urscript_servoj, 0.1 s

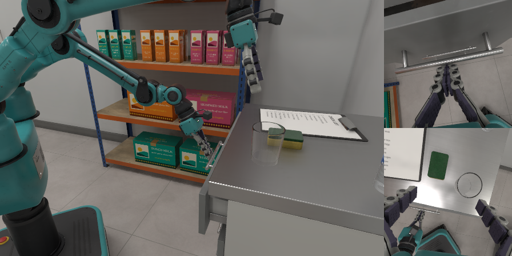R joints 23 50 79 -7 71 21, 734 -513 1049, 25 -23 -94, -68 -73 0, 116. L joints -37 67 120 5 59 -10, 694 -340 754, 36 -37 -86, -71 -71 1, 0. Torso joints 55. Camera 318 -989 1206, 39 82 -42, 90 -43 0
servoj([0.4040, 0.8726, 1.3738, -0.1251, 1.2390, 0.3708]) # right
rq_move(0) # right
servoj([-0.6393, 1.1694, 2.0951, 0.0913, 1.0316, -0.1673]) # left
rq_move(255) # left
set_torso([0.055])

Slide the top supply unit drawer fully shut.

servoj([0.4034, 0.8721, 1.3734, -0.1260, 1.2398, 0.3711]) # right
servoj([-0.6422, 1.2516, 2.0290, 0.1011, 0.9730, -0.1704]) # left
